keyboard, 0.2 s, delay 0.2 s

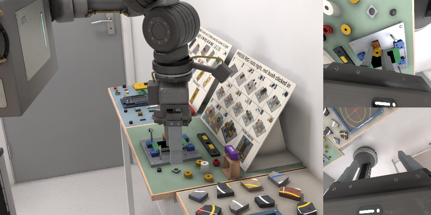R 9 358 693, 0 100 0, -2 0 -100, 110. L 8 644 1238, 0 100 0, -95 0 33, 24. Base. Camera 699, -2 39 92, 100 5 0

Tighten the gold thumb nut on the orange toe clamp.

R> f1 L> q4 x24
